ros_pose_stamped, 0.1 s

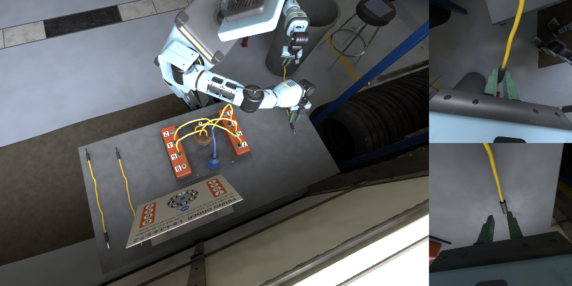R 643 -22 58, 24 -28 -93, 76 65 0, 28. L 431 312 61, -4 8 -100, -91 -41 0, 13. Base. Camera 480 -724 1071, -13 31 -94, 85 53 6
right_pose: {position: {x: 0.6428, y: -0.0225, z: 0.0582}, orientation: {x: 0.409, y: 0.892, z: -0.081, w: 0.172}}
right_gripper: {position: 0.0276}
left_pose: {position: {x: 0.4314, y: 0.3116, z: 0.0608}, orientation: {x: -0.839, y: 0.542, z: 0.039, w: 0.023}}
left_gripper: {position: 0.0135}
base: {forward: 0.0000, left: 0.0000, turn_left: 0.000}

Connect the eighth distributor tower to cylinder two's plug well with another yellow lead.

right_pose: {position: {x: 0.6595, y: -0.0252, z: 0.0311}, orientation: {x: 0.394, y: 0.899, z: -0.076, w: 0.177}}
left_pose: {position: {x: 0.4314, y: 0.3113, z: 0.0610}, orientation: {x: -0.839, y: 0.542, z: 0.038, w: 0.023}}
left_gripper: {position: 0.0000}
base: {forward: 0.0000, left: -0.0001, turn_left: 0.000}
